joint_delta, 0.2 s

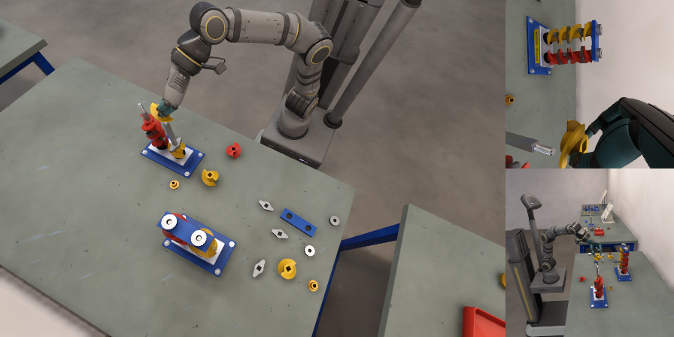R joints 15 4 -25 71 20 57 -75, 464 -275 1053, 21 -58 -79, 94 33 0, 13, tips 13 20 104, 13 53 105, 6 38 53. Torso joints 314. Base. Camera 707 47 1502, -41 -12 -90, -44 90 8

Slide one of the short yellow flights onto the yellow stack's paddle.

R519507490510532492460487t501513497i502488496m500500500 B500500500
